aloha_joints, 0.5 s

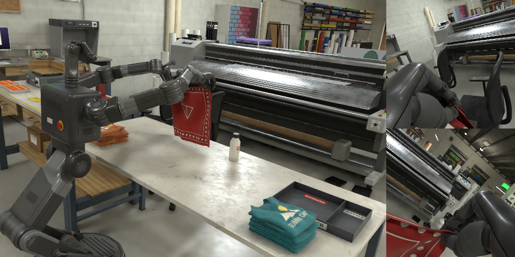R joints 122 46 -109 79 58 -39 54, 705 -300 392, 58 -1 -82, 82 -1 58, 0, tips 16 40 124, 22 51 126, 4 49 126, -13 47 122, -27 49 109. L joints 108 -3 -85 52 32 -86 100, 709 8 389, 60 -1 -80, -61 -65 -45, 0, tips 12 -39 124, 21 -48 125, 3 -51 126, -13 -47 122, -28 -49 109. Torso joints 280. Base. Camera -858 -1490 778, 73 60 -31, 65 -76 6
[1.883, -0.045, -1.481, 0.907, 0.567, -1.506, 1.741, 0.00, 0.012, -0.039, 0.124, 0.021, -0.048, 0.125, 0.003, -0.051, 0.126, -0.013, -0.047, 0.122, -0.028, -0.049, 0.109, 2.137, 0.806, -1.907, 1.378, 1.008, -0.681, 0.948, 0.00, 0.016, 0.040, 0.124, 0.022, 0.051, 0.126, 0.004, 0.049, 0.126, -0.013, 0.047, 0.122, -0.027, 0.049, 0.109, 0.280, 0.000, 0.000, 0.000]

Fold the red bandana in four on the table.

[1.886, -0.184, -1.473, 0.642, 0.580, -1.523, 1.851, 0.00, 0.018, -0.068, 0.111, 0.019, -0.033, 0.118, 0.005, -0.041, 0.121, -0.013, -0.047, 0.122, -0.028, -0.049, 0.109, 2.110, 0.798, -1.901, 1.363, 0.955, -0.653, 0.986, 0.00, 0.018, 0.068, 0.111, 0.019, 0.032, 0.117, 0.005, 0.039, 0.120, -0.013, 0.048, 0.122, -0.028, 0.050, 0.109, 0.280, 0.000, 0.000, 0.000]
